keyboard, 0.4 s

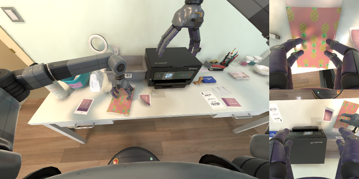R 212 216 452, 0 100 0, -100 0 -6, 151, tips 22 -87 176, 22 87 176, -22 87 176, -22 -87 176. L -91 536 417, 0 100 0, 99 0 -17, 71, tips 22 46 176, 22 -45 176, -22 -45 176, -22 45 176. Camera 573, 0 75 66, 100 0 0

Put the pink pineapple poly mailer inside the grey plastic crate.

L> f24 w1 e1
